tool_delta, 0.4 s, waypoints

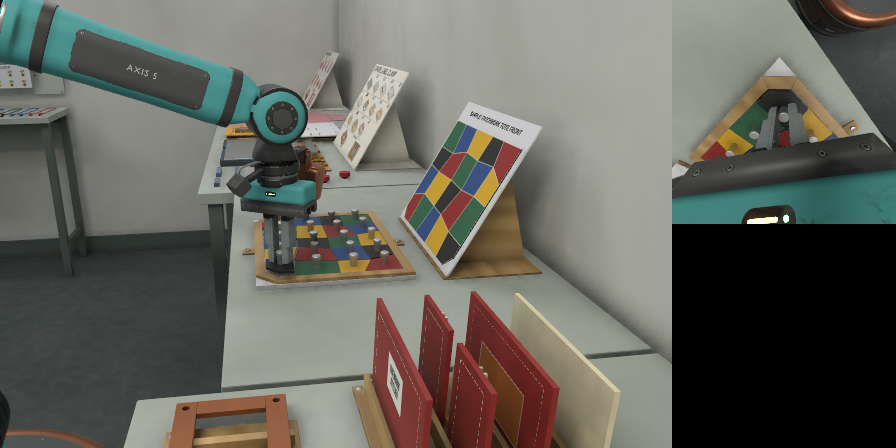R -92 345 894, 0 100 0, -92 0 39, 13. Camera 383, 0 31 95, 100 1 0

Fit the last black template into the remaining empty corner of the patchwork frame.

R499500510500500500519
